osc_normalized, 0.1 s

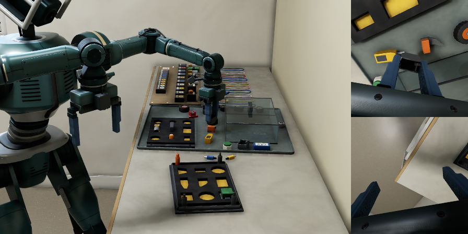R 465 -64 269, 0 0 -100, 0 100 0, 110. L 262 581 82, 0 0 -100, -15 99 0, 32. Base. Camera 1443 -708 772, -68 63 -37, 68 73 0

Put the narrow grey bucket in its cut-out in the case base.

[0.000, 0.000, 0.000, 0.000, 0.000, 0.000, -1.00, 0.090, -0.121, -0.001, -0.010, -0.003, -0.120, 0.98, 0.000, 0.000, 0.000]
